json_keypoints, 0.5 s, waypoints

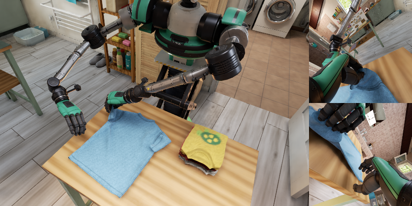R 600 -239 51, 40 32 -86, 7 92 38, 50, tips 15 15 125, 21 79 125, 4 80 125, -13 80 122, -28 82 109. L 416 -174 65, 4 -25 -97, -17 95 -25, 0, tips 17 -46 122, 20 -59 126, 4 -53 124, -12 -51 122, -28 -53 109. Base. Camera 922 263 745, -65 -29 -70, -46 89 6
{"right": {"points": [551.8, -277.4, 154.4, 597.3, -270.9, 38.2, 602.1, -206.6, 64.6], "thumb": [15.1, 14.8, 124.5], "index": [21.0, 79.0, 125.2], "middle": [3.8, 79.8, 125.4], "ring": [-12.5, 79.9, 121.9], "little": [-27.9, 81.6, 109.5]}, "left": {"points": [411.4, -143.6, 181.2, 414.7, -164.0, 62.6, 418.1, -183.1, 67.7], "thumb": [16.6, -45.6, 121.6], "index": [20.4, -59.2, 125.9], "middle": [4.0, -53.3, 124.2], "ring": [-12.4, -51.0, 122.0], "little": [-27.9, -52.9, 109.1]}, "base": [0.0, 0.0, 0.000]}

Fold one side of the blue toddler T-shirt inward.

{"right": {"points": [550.5, -275.7, 145.1, 595.9, -269.2, 28.8, 600.8, -204.8, 55.2], "thumb": [15.2, 14.5, 124.6], "index": [21.0, 79.2, 125.2], "middle": [3.8, 79.2, 125.3], "ring": [-12.6, 80.4, 121.9], "little": [-27.8, 81.5, 109.5]}, "left": {"points": [420.8, -118.9, 217.9, 421.5, -142.1, 99.8, 423.1, -161.2, 105.2], "thumb": [17.7, -62.5, 113.6], "index": [19.7, -43.0, 119.8], "middle": [4.5, -49.2, 122.3], "ring": [-12.4, -51.6, 122.0]}, "base": [0.0, 0.1, 0.000]}
